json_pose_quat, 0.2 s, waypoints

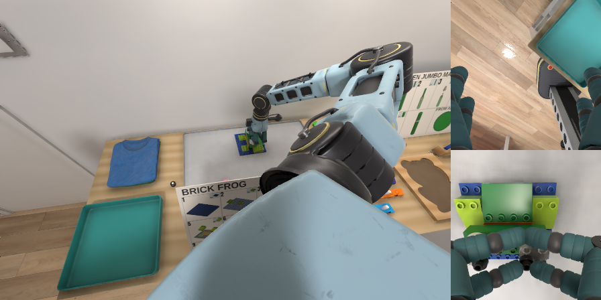R 328 -508 71, 0 0 -100, -79 62 0, 0, tips 19 -6 108, 19 5 107, -19 11 108, -19 -10 108. L 455 341 370, 0 0 -100, 0 -100 0, 112, tips 19 66 131, 19 -66 131, -19 -66 131, -19 66 131. Base. Head -48 55. Camera 100 -53 677, 38 -43 -82, -74 -67 0
{"right": {"position": [0.328, -0.508, 0.071], "rotation": [0.002, 0.438, -0.899, 0.000], "gripper": 0.000, "thumb": [0.019, -0.006, 0.108], "index": [0.019, 0.005, 0.107], "middle": [-0.019, 0.011, 0.108], "ring": [-0.019, -0.010, 0.108]}, "left": {"position": [0.455, 0.341, 0.370], "rotation": [0.000, 1.000, 0.000, -0.001], "gripper": 0.112, "thumb": [0.019, 0.066, 0.131], "index": [0.019, -0.066, 0.131], "middle": [-0.019, -0.066, 0.131], "ring": [-0.019, 0.066, 0.131]}, "base": [0.000, 0.000, 0.000], "head": [-0.837, 0.959]}

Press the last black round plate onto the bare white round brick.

{"right": {"position": [0.328, -0.508, 0.066], "rotation": [0.003, 0.438, -0.899, 0.000], "thumb": [0.019, -0.004, 0.106], "index": [0.019, 0.001, 0.105], "middle": [-0.019, 0.005, 0.104], "ring": [-0.019, -0.004, 0.105]}}
